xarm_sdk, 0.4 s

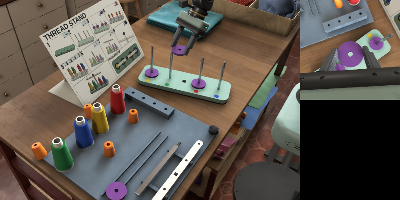R 532 180 190, 13 52 -85, 97 -25 -1, 55. Base. Camera 97 969 762, 43 -60 -68, -81 -59 1
arm.set_servo_cartesian([532.4, 180.3, 190.0, -179.5, -32.2, 75.0])
arm.set_gripper_position(424)
base.move(0.0, 0.0, 0.0)

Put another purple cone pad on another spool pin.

arm.set_servo_cartesian([569.8, 170.0, 181.3, -179.9, -32.6, 75.2])
arm.set_gripper_position(347)
